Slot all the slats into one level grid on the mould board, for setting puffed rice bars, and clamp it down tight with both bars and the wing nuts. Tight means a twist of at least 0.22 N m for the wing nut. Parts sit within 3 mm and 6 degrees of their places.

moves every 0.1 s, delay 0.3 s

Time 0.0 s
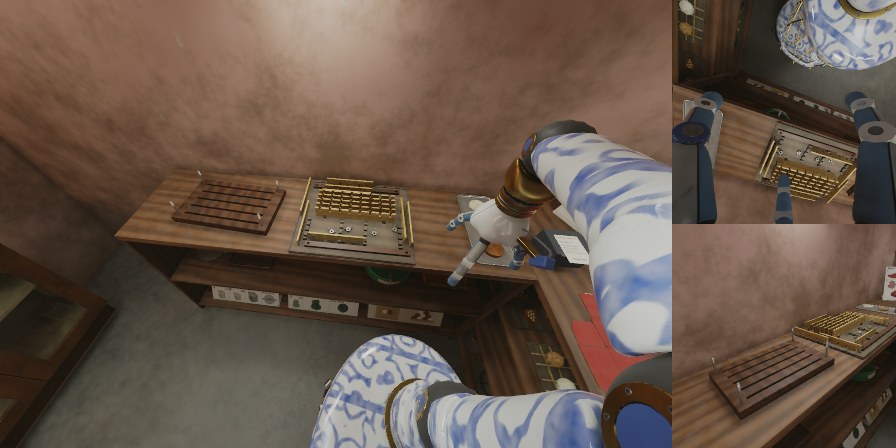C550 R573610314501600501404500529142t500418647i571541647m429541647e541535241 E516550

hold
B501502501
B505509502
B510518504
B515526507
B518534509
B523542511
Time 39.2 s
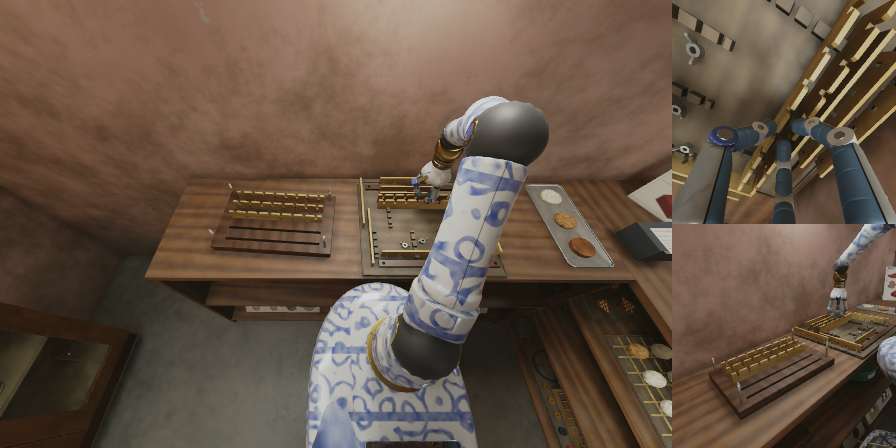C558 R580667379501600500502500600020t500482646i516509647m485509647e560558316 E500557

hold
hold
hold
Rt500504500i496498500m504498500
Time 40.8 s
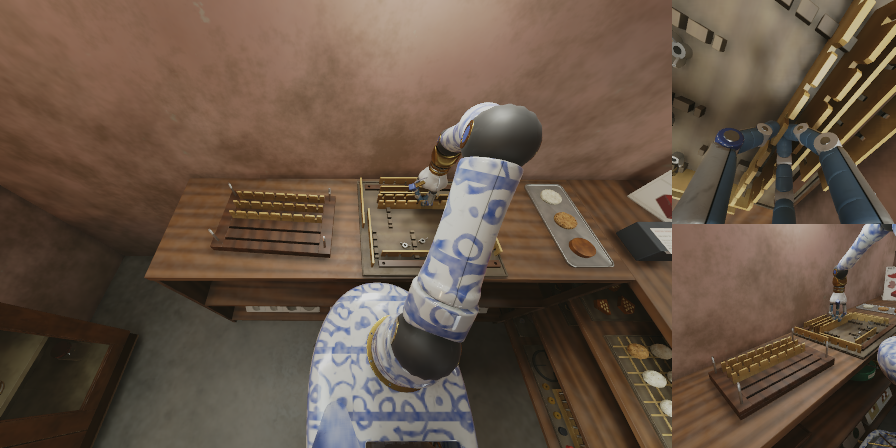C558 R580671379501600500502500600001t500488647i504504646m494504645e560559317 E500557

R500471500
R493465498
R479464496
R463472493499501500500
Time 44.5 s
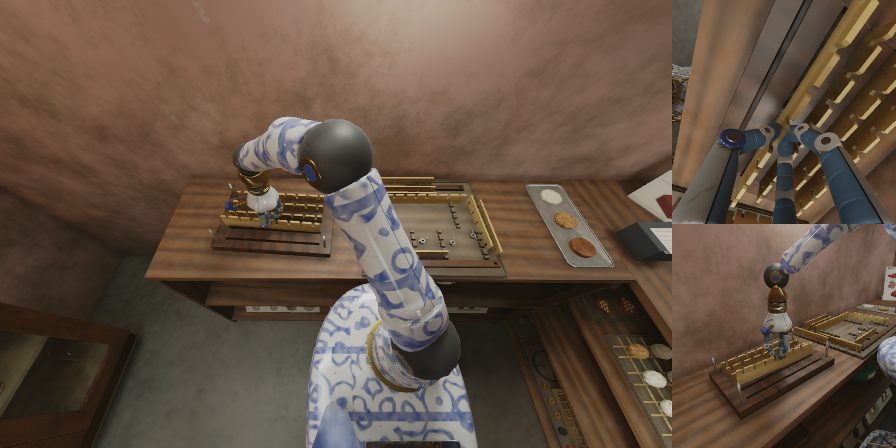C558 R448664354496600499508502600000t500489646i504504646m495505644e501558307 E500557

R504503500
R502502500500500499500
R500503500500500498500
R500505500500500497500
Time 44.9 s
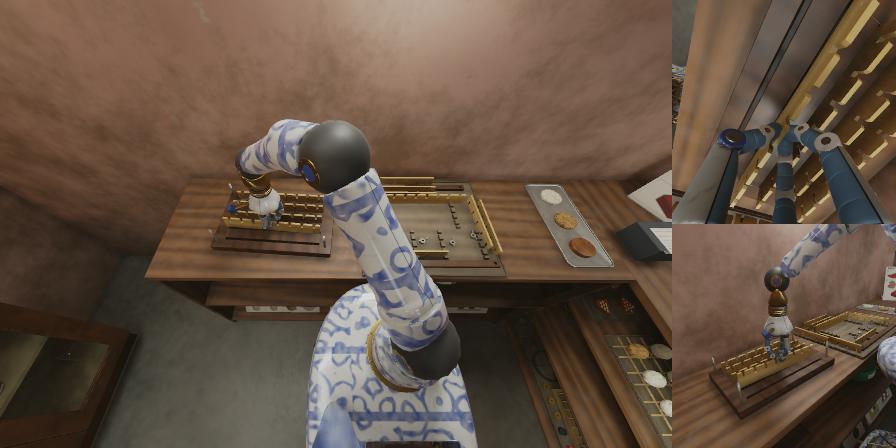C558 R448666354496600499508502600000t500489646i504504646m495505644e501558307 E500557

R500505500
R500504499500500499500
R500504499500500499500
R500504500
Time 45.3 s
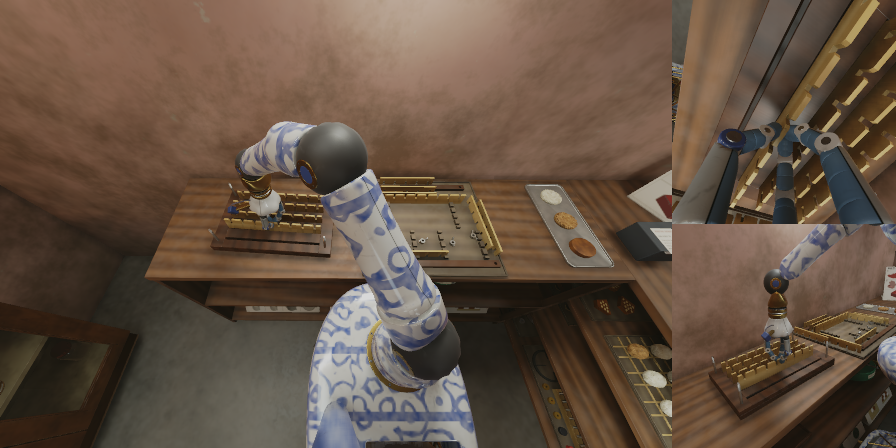C558 R448667354499600499508501600000t500489646i504504646m495505644e499560308 E500557

R500504500
hold
hold
Rt500526484i472482473m528482475
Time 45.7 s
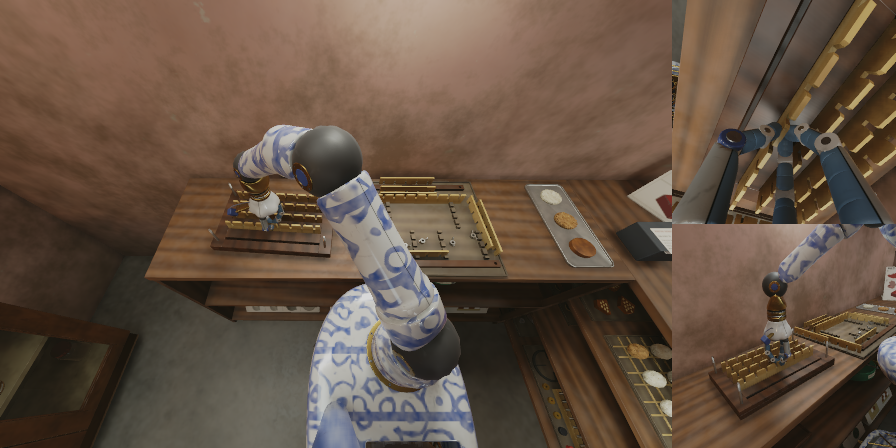C558 R448669354500600499508501600000t500489646i504504646m495505644e498561308 E500557

R500500500t500509495i489493492m511493493
Rt500499500i501500500m500500501
R500499500t500499500i501500500m499501500
Rt500499500i501501500m499501500
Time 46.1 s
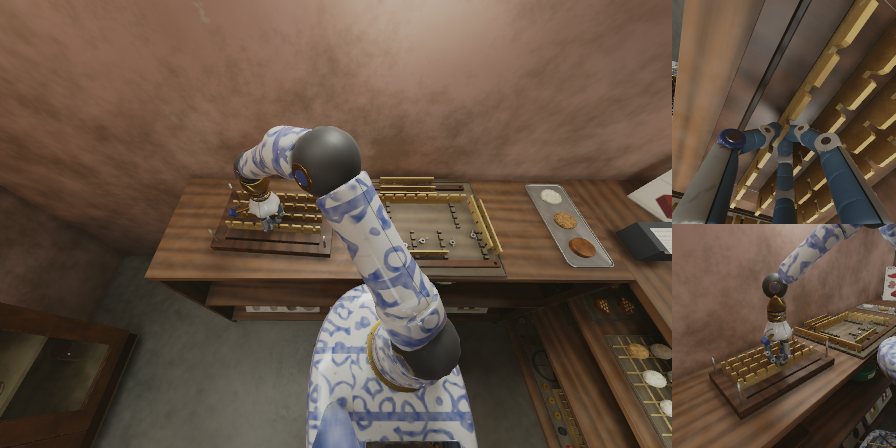C558 R448669354500600499508501600000t500489646i504504646m495505644e498561308 E500557

R500498500t500499499i501500499m498501499
R500492500t500495499i505503499m495502499
R501483500t500493500i507503500m493502501
R507473502i508503500
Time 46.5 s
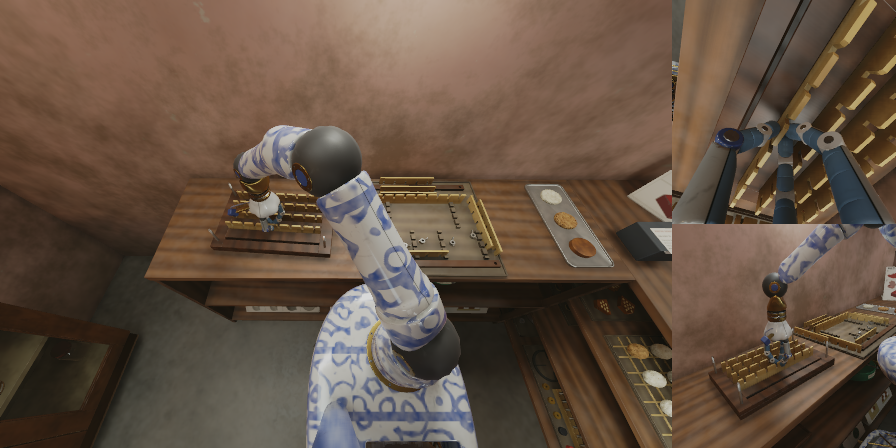C558 R448669354500600499508501600007t500486647i507506647m493506645e498561308 E500557

R515469504t500499501m495502502
R534475508t500502500m497501501
R551485512499499499500
R561494516
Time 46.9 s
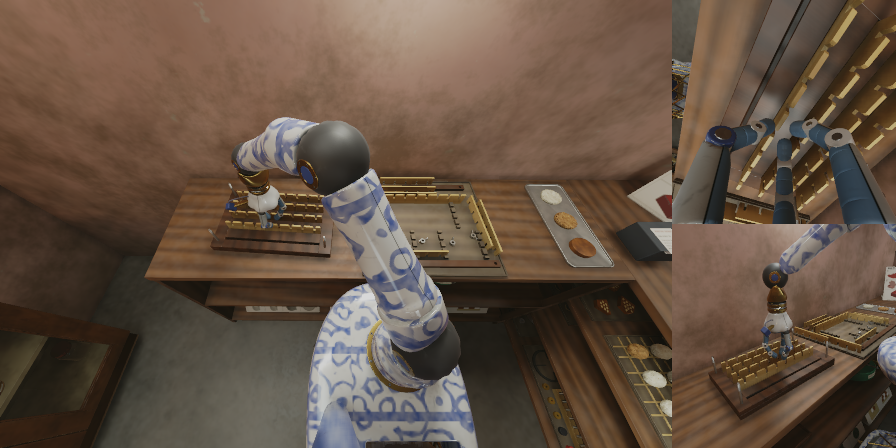C558 R451659355499600499508501600020t500479647i515509646m486508646e502556305 E500557

R563499516500499499500
R564500516
R565500516
R566500516500499500500
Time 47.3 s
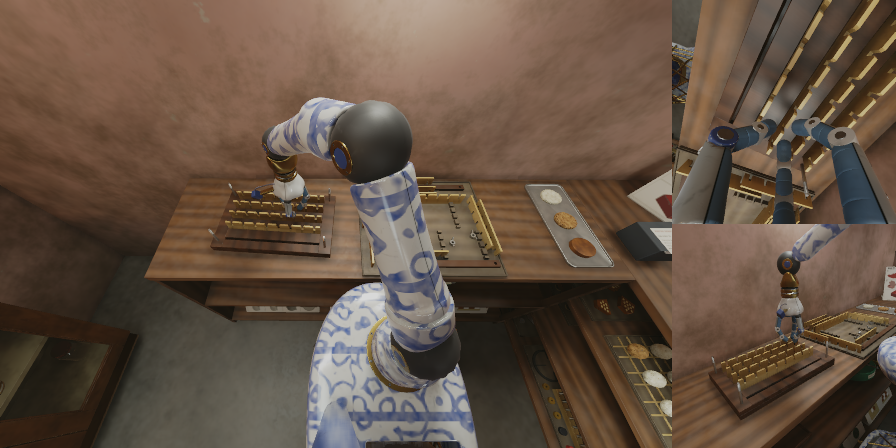C558 R475656360500600499507501600021t500482646i516510646m485509647e515549304 E500557

R565500516
R564500516500499499500
R564501516
R565500516500499499500
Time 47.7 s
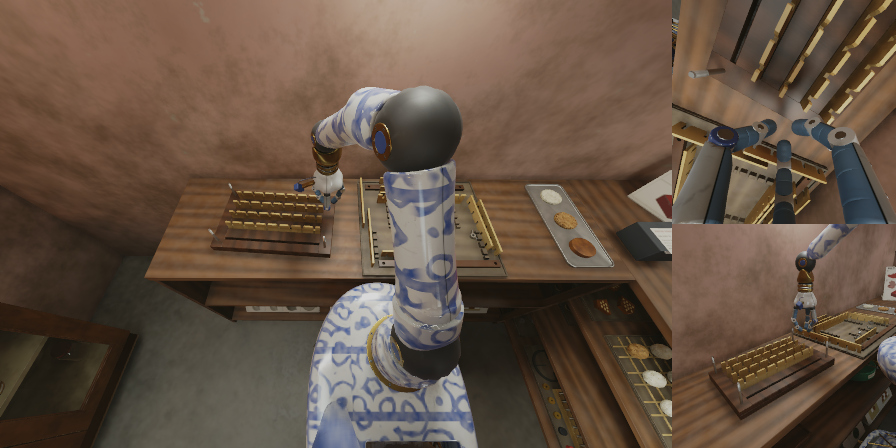C558 R502656367499600499506501600021t500482646i516510646m485509647e527546304 E500557

R565499516
R565500516
R566500516
R565499516500499499500
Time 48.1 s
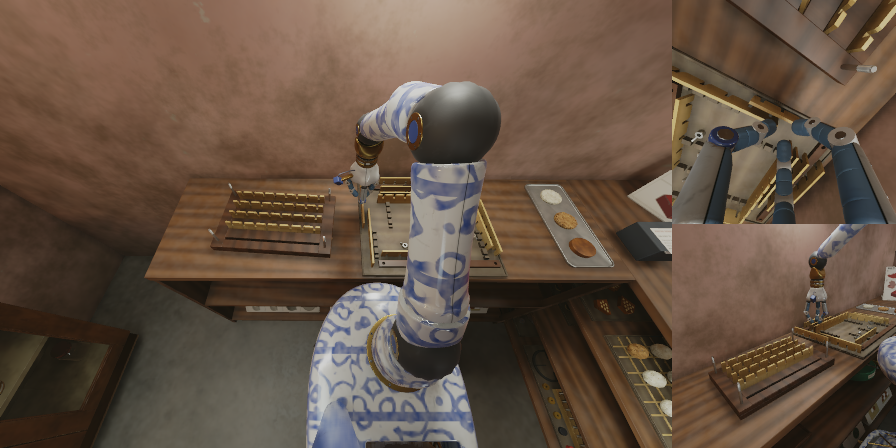C558 R529656373500600499504501600021t500482646i516510646m485509647e537547307 E500557

R564499516
R561502515501499499500
R558506515
R548511512
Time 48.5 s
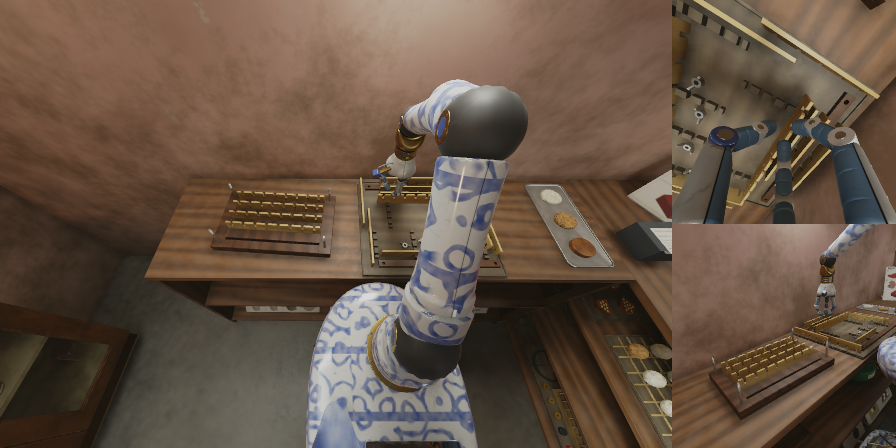C558 R557655380500600499503501600021t500482646i516510646m485509647e548551311 E500557

R537515509
R521516505
R511515503
R503509501
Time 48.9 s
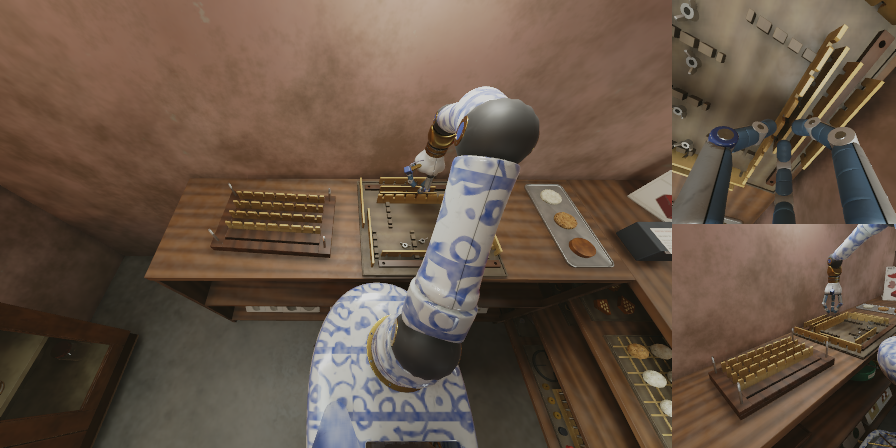C558 R577660385500600499502501600021t500482646i516510646m485509647e557558316 E500557

R501503500
hold
R500500500500499500500
hold
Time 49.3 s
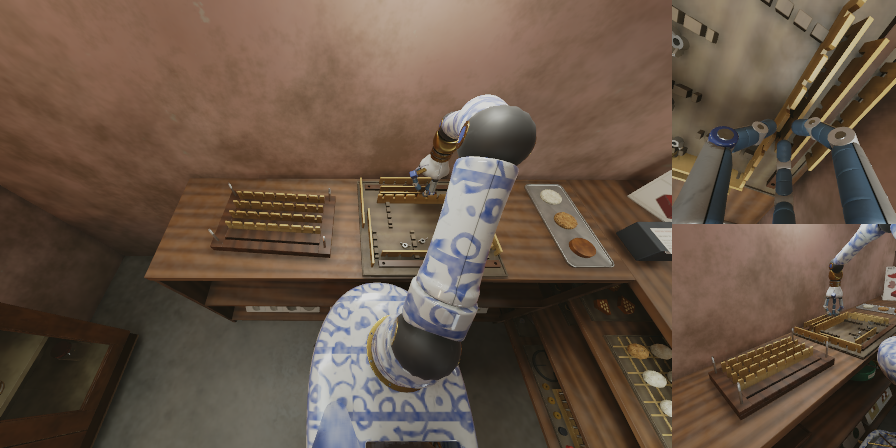C558 R580664386501600500503500600021t500482646i516510646m485509647e559560318 E500557

R500500500500500500500
R500501500
R500507500
R500514501500499500500
R500516501
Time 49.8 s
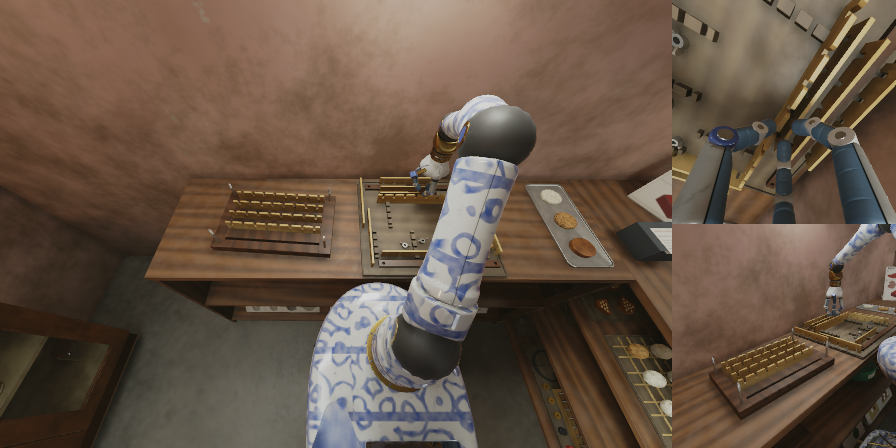C558 R580664386501600500502500600021t500482646i516510646m485509647e559560318 E500557

R500514500
R499508499
hold
R500500500
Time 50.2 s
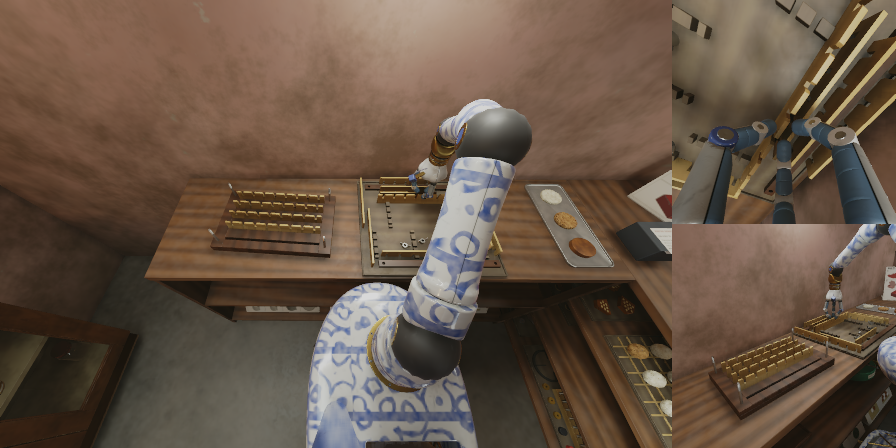C558 R580669386501600499501501600021t500482646i516510646m485509647e560563320 E500557

hold
Rt500502500i499499500m502499500
Rt500504500i497498500m504497500
Rt500504500m504497500
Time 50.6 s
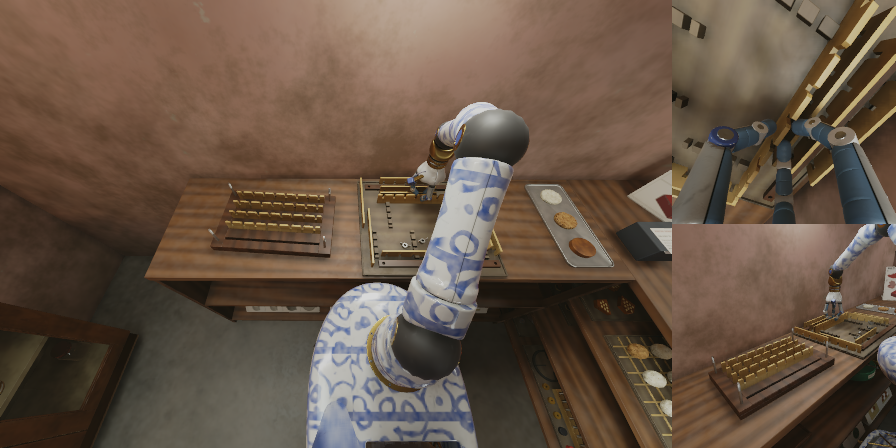C558 R580671386501600500501500600021t500482646i516510646m485509647e560563321 E500557

Rt500504500i497498500m505497500
Rt500504500i497498500m505497500
Rt500505500i497498500m505497499
Rt500499500i496498500m500500499
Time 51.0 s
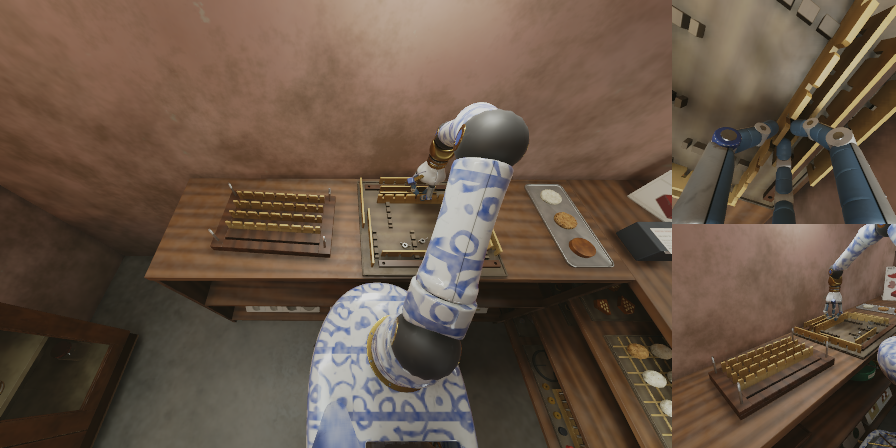C558 R580671386501600500501500600014t500485646i514508646m488507647e560563321 E500557

Ri496498500
Ri496497500
Ri496497500
R500498500i496497500
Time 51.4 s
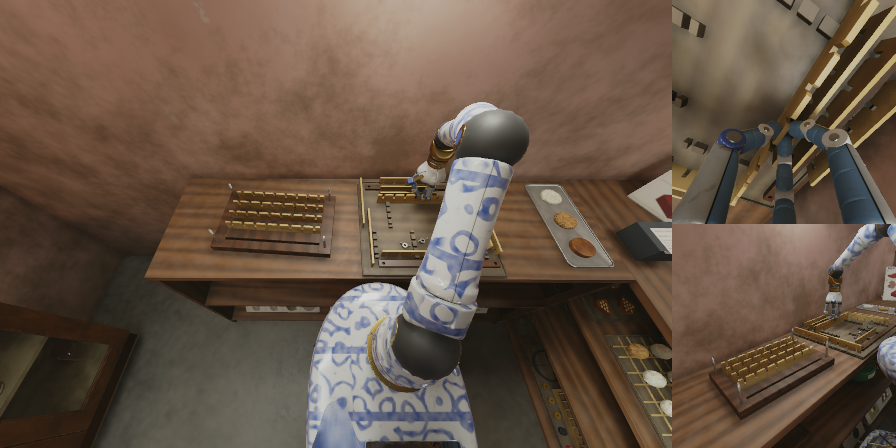C558 R580671386501600500501500600009t500486647i511507647m491506647e560563321 E500557

R500493500
R500485500t500514493i484490488m515491490
R500474499t500526484i471483473m529483476
R497466498t500532476i465480460m536479463
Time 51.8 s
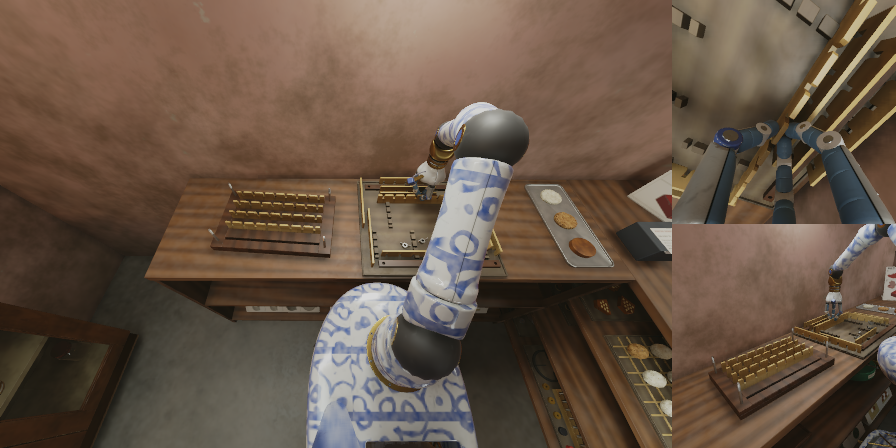C558 R580670386501600500501500600008t500485647i507505647m490506646e560563320 E500557

R485464495t500528479i466481463m534482466
R500501500t500496503i502501502m497504503
Rt500498504i500501503m500503504
Rt500499503i500501502
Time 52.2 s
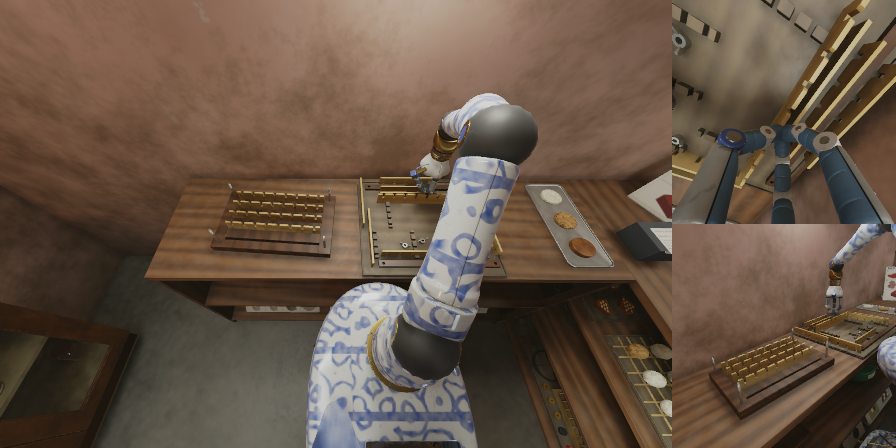C558 R579659385501600500501500600000t500492643i503501644m494501643e557556315 E500557

Rt500504500m503500501
Rt500506500i498499499m505498500
Rt500505498i494497497m505498497
R502505501t500502498i496498497m503499497
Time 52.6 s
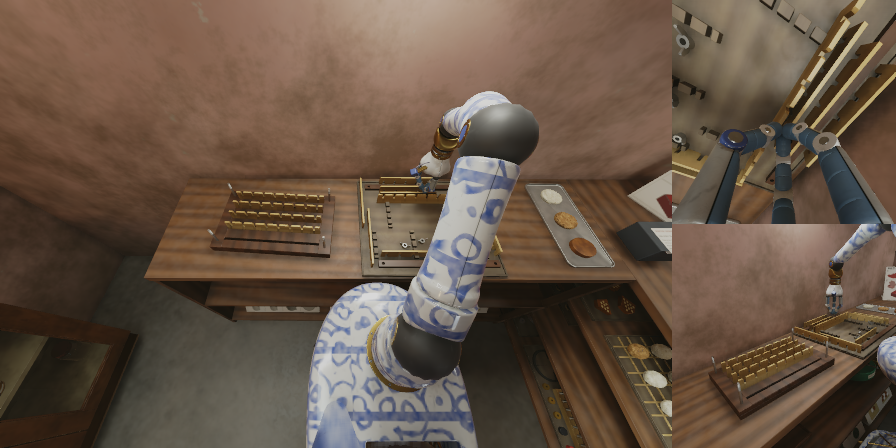C558 R580661385501600499501501600001t500490647i505503648m492504647e559559317 E500557

R502511501t500496498i502501498m498502498
R503518502t500492499i508504499m494504499
R503521502t500492500i510505500m493504500
R503519501501501500500
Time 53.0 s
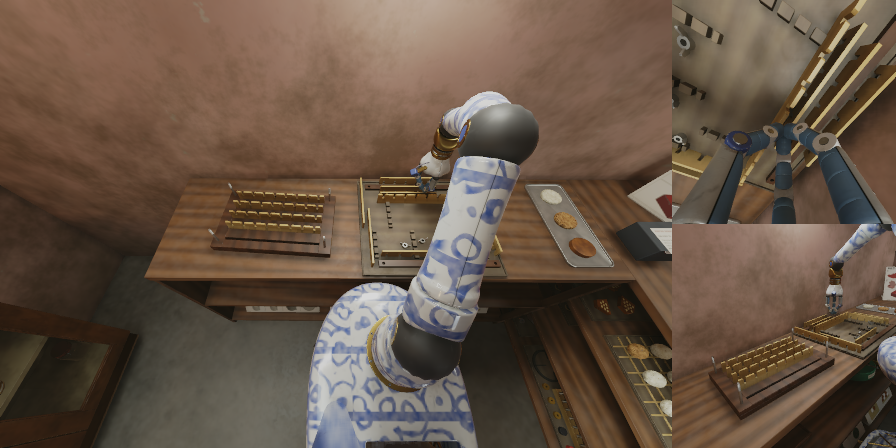C558 R580662386501600500501500600000t500491647i505504647m492504647e559560318 E500557

R501515500
R500508500
R500503500
hold
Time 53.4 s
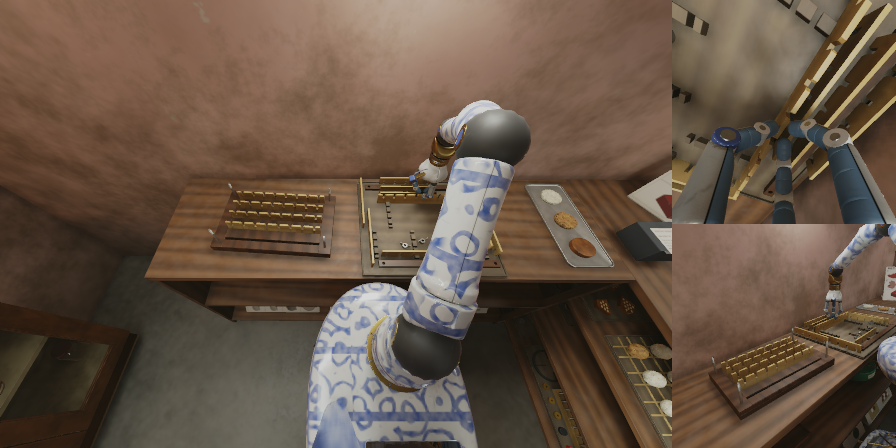C558 R581671386501600500502500600017t500483646i514508647m486508646e561564321 E500557

hold
Rt500501500i499499500m501500500
Rt500504500i495497500m504498500
hold
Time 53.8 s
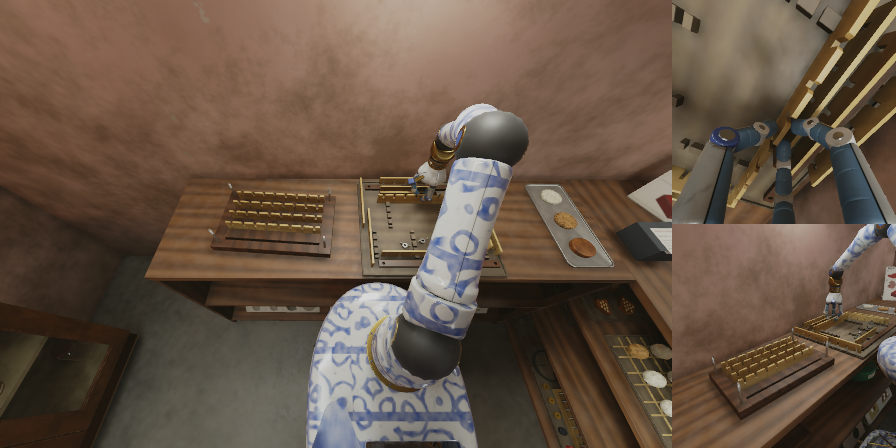C558 R581672386501600500502500600019t500483646i515509647m485508647e561564321 E500557

Rt500504500i495497500m504498500
Rt500505500i495497499m505498500
Rt500499500i495497499m505497500
Rt500499500i494496500m500499500
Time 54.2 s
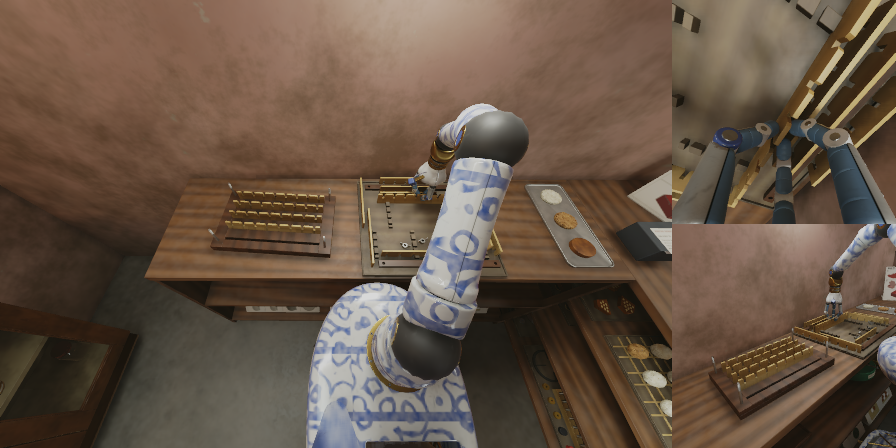C558 R581672386501600500502500600012t500486646i512507647m488507647e561564321 E500557

Ri495496499
Rt500505498i497497497m504497497
Rt500518491i481488485m522488486
Rt500530481i469481469m534480470
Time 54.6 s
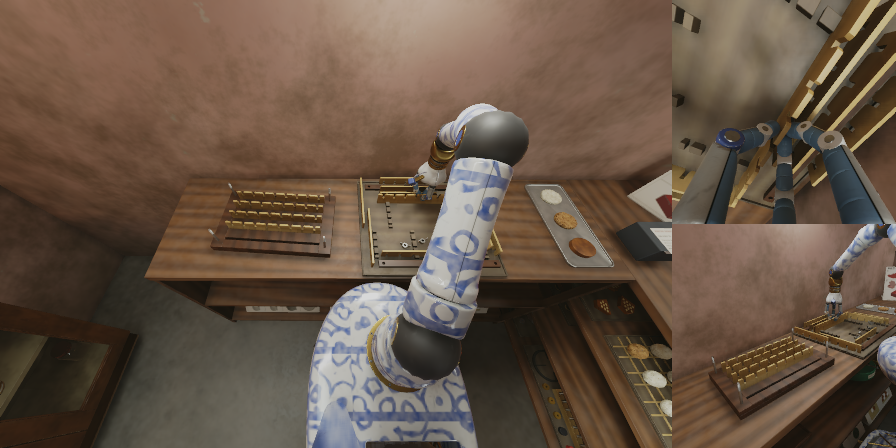C558 R581672386501600500502500600007t500485647i507505648m491506647e561564321 E500557

R500495500t500534475i465478460m537478461
R500487500i465479461m535479462
R500477499
R499467499
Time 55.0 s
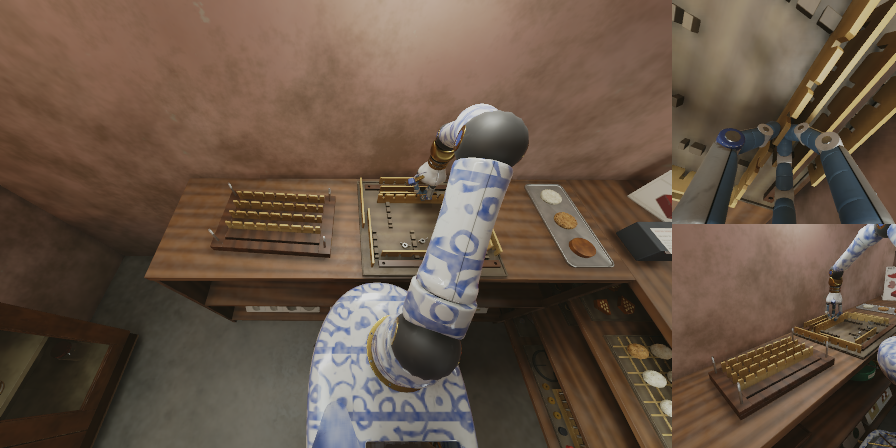C558 R581672386501600500502500600000t500488646i505504645m495504645e561564321 E500557

R489463495
R474464491
R457475486
R444489482499501501500
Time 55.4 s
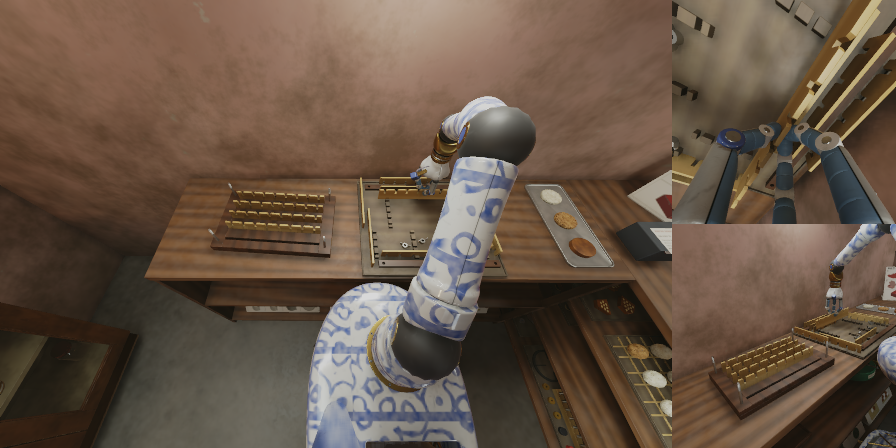C558 R581661386501600501502499600000t500489646i505504645m495504645e558558316 E500557

R437497479
R436500479
R436500479500501501500
R438500479
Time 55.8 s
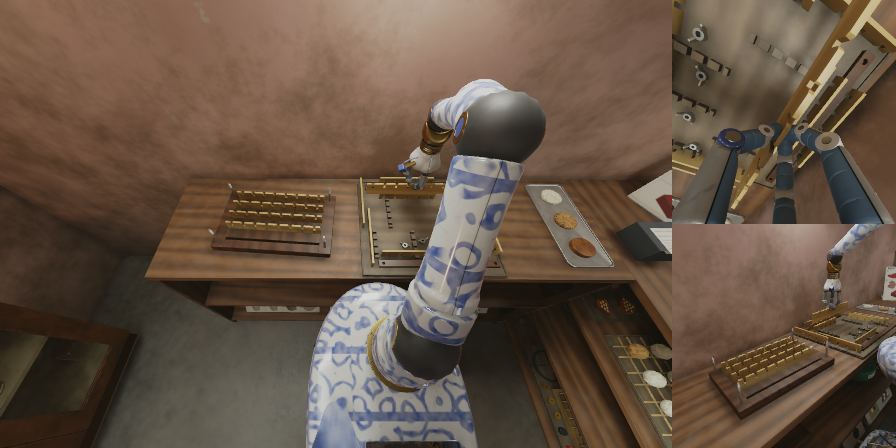C558 R562653380500600501503499600000t500489646i505504645m495504645e548549308 E500557

R436500478499501501500
R436500479499501501500
R436500480
R437499480
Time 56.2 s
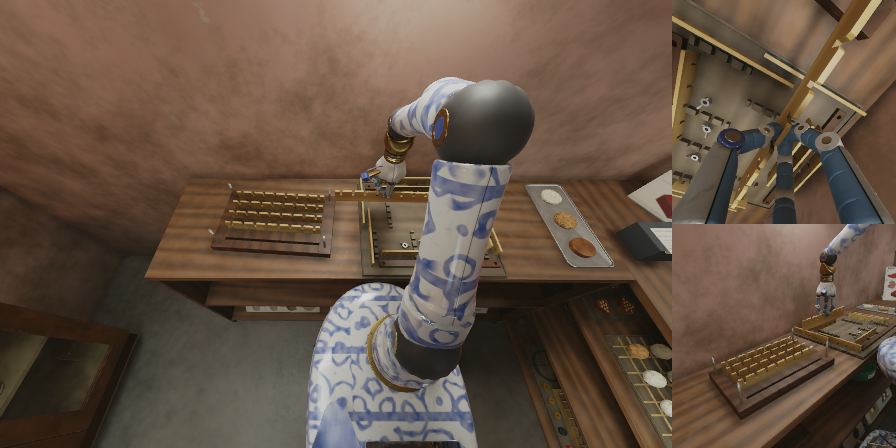C558 R535653371500600501504499600000t500489646i505504645m495504645e538544302 E500557

R437499479500501502500
R436500479
R437500480
R438500480499501501500
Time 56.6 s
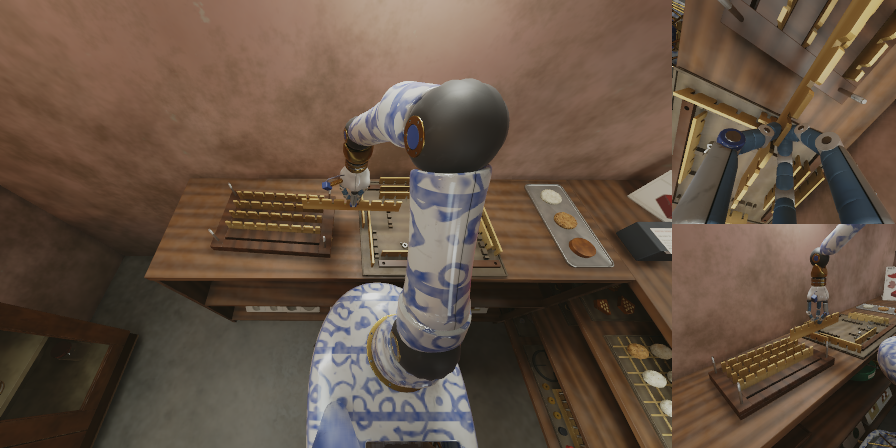C558 R508653363500600500505500600000t500489646i505504645m495504645e528542298 E500557

R438500479
R437500479500501501500
R438502479
R442505480500501502500
